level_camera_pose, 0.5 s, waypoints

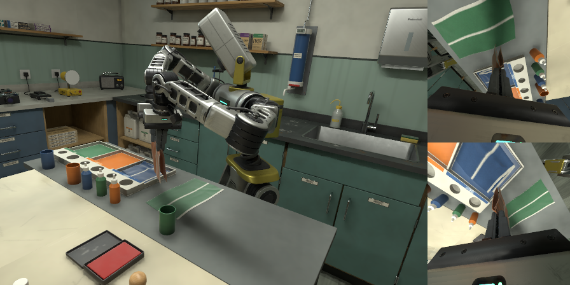R -186 294 897, 4 98 -18, 93 3 37, 3. L -151 294 811, -9 99 14, -93 -4 -37, 2. Base. Camera 466, 2 31 95, 100 -7 0
R453574474504598482593503537003 L462573453491599514407496463002 B500500500

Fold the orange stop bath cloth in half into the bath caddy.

R436574484501597478586511551000 L448573464482598507414488450000
